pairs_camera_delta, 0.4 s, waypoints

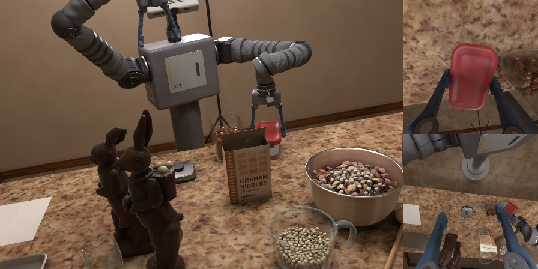R -151 -336 1239, 13 89 43, 90 -28 32, 124. L 243 -7 1281, 12 90 43, -97 2 23, 98. Camera 645, -13 -89 -43

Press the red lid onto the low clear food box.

R: position x=+0 y=+0 z=+0 | L: position x=+1 y=+10 z=+5 grip=+26
